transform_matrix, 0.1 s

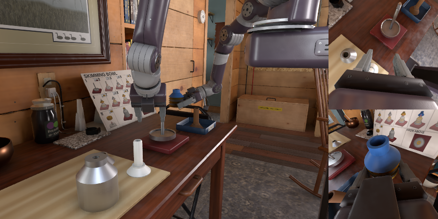R 547 -264 861, 66 65 -37, 71 -71 0, 79. L 389 206 924, 31 -54 -78, -87 -49 0, 59. Base. Camera 12 752 1103, 50 -83 -23, -86 -52 -1
right matrix: 0.265 0.705 0.657 0.547 0.263 -0.709 0.655 -0.264 0.928 -0.001 -0.373 0.861; gripper: 0.079
left matrix: 0.389 -0.869 0.305 0.389 -0.679 -0.494 -0.543 0.206 0.622 0.004 -0.783 0.924; gripper: 0.059
base: 0.000 0.000 0.000

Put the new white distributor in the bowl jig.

right matrix: 0.265 0.705 0.658 0.547 0.262 -0.709 0.655 -0.264 0.928 -0.001 -0.372 0.861; gripper: 0.068
left matrix: 0.392 -0.869 0.302 0.393 -0.684 -0.495 -0.536 0.256 0.616 0.004 -0.788 0.921
